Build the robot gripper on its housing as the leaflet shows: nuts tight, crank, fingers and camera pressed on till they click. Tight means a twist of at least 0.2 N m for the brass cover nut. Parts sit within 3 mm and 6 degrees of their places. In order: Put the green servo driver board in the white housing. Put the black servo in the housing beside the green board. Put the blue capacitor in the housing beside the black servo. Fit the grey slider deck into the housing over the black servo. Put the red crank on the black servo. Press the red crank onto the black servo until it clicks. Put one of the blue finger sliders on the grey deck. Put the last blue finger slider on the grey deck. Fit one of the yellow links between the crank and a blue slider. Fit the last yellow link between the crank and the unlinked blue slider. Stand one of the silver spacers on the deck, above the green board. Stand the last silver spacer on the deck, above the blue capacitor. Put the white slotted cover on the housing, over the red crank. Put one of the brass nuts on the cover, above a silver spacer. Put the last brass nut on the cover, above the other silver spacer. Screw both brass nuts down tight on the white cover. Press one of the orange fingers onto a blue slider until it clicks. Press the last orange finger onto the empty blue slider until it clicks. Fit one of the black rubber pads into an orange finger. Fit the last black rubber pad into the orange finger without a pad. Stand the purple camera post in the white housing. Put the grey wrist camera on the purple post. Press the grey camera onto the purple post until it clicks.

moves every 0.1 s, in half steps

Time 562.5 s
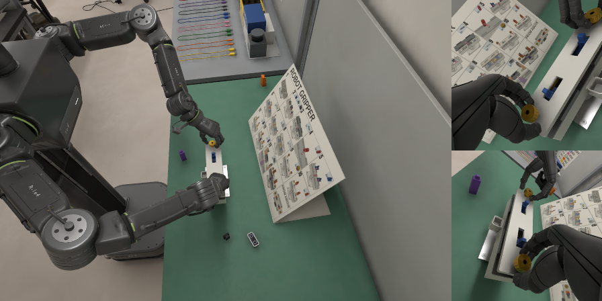C556 R477694340499600497518503598026t512520604i520559605m505558605r492534549l482534545e415624285 L472694390499600500402499517027t512481604i520441606m505441605r492466554l482467549e423613456

R494496506507380501500l500500501 L499496501500382497500l500500501
Rr500500502l500500501 L494498503501426499500
R496496504501464501500r500500502l500500502
Rt500499500m500501500
R496496501r500500502
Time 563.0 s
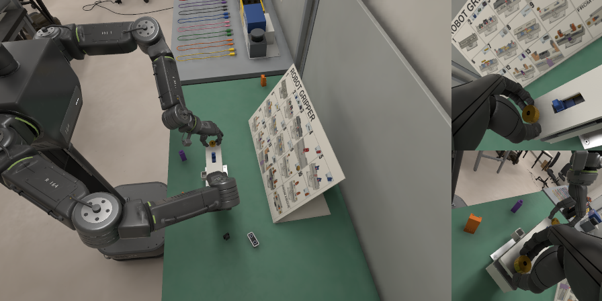C556 R477693341500600500466500594027t512520604i520559605m505559605r492534552l481534547e422627295 L472693390500600500406500466027t512481604i520441606m505441605r492466555l482467550e425618447

Rr500500503l501499503
Rt500501500i500499500m500499500 Lt500499500i499504499m500502500
Rt500504500i500496500m500496500 Lt500496500i499506499m500505500
R499498501500504500500 L499498501500502500500
R497498503499526499500t500504500i500496500m500496500 L499498501500524500500t500497500i500499500m500504500
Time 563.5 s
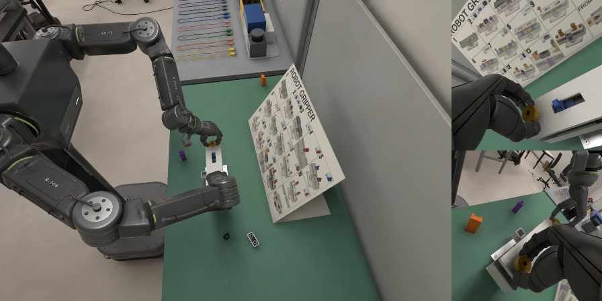C556 R477693341500600500466500594023t512521604i520557605m505557605r492534555l482533550e422627295 L473693390500600500406500466022t512479604i520444605m505444605r492466555l482467550e425618447

R497498500499556499500t500499500i500501500m500501500 L499498501500554500500t501500500i500501500m500501500
R497498500499594499500t501505499i499498499m500499499e459480434 L496498501500594500500t501493499i500504499m500503499r500500499l500500499e486500571
R497498500500624497500t501511497i499495498m500496498r500500498l500500498 L496498501500624500500t501489497i499506499m500504498r500500497l501500498
R496498501501630499500t502515496i499492498m500493498 L496498501499632499500t500488497m500505498
R496496501503626497500t502512496r500500497l501500498e466442452 L497498503499626499500t500488496i499506498m500506497l501500498e485476555
